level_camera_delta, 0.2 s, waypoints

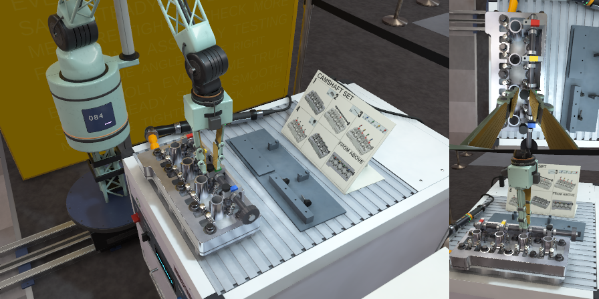R -47 797 918, 0 100 0, 92 0 39, 32. Camera 995, 0 63 78, 100 0 0

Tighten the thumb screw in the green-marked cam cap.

R500500500500500500468
